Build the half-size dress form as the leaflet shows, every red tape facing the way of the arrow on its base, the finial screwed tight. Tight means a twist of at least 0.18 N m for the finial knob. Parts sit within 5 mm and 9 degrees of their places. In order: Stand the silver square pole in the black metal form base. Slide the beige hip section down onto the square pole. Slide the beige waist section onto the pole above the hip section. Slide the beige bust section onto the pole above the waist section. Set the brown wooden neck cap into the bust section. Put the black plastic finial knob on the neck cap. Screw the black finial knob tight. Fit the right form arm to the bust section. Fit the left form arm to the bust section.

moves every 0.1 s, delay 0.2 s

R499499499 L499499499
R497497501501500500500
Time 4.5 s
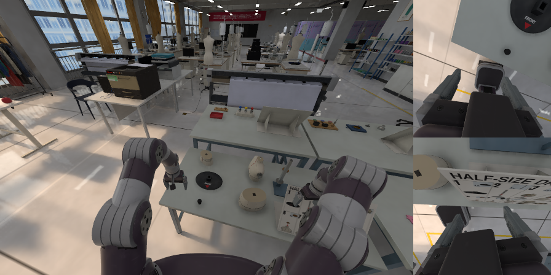C538 R631677339500600500600500498094e596570304 L459677363500600500600500497094e457565319

R495493503502501500492
R492487506504501499500
R488481509507502499493
R484477512509503499500
R483475514509503499493
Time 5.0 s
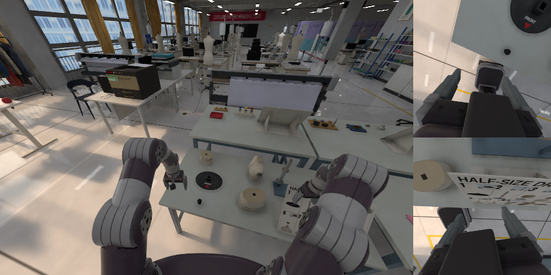C538 R628674341501600504600499496079e594568303 L459677363500600500600500497094e457565319

R483475515509502500500
R483476515509502500493
R483475515509503500500
R483474514509503500494
R483475514509503500500
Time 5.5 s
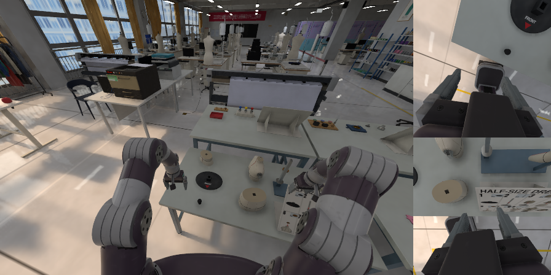C538 R619661350503598521600499491065e586557299 L459677363500600500600500497094e457565319

R484477513509502500500
R488481510507502499500
R491487507505501500500
R495492504503500500500
R497496501501500500503
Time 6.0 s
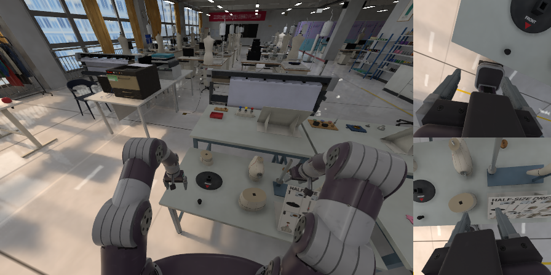C538 R612649357506593536599499486059e578550294 L459677363500600500600500497094e458565320

R499498499
R499499499500500500494
hold
hold
hold
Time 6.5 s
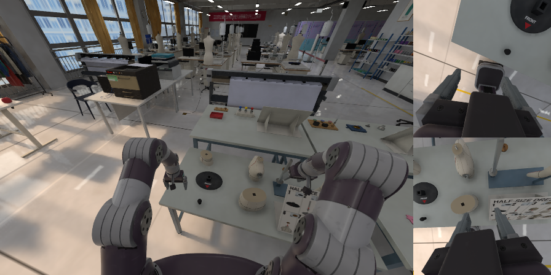C538 R611648358506593537599500485056e577549293 L459677363500600500600500497094e457565319

R500499498
B501500499
B509498495
B523496488
B536493480
R501503506 B545491475
B549490473
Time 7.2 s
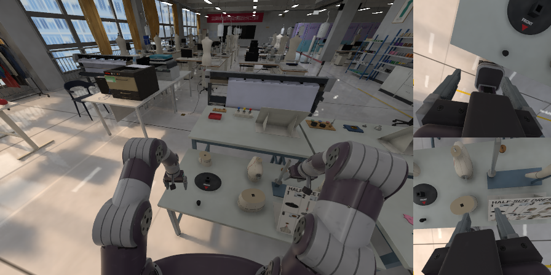C537 R611647359506592538599499485056e577549296 L459676364500600501600500497094e458565322

B546491475
B539492479
R498496493501500500500 B527494485
B512498493
hold
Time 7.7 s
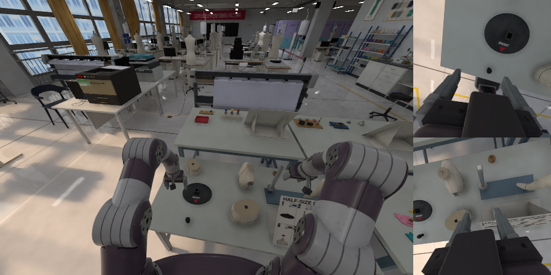C538 R611648357506593537599500486056e576549291 L459678362500600499600500497094e457565317

hold
hold
hold
R501501503
hold
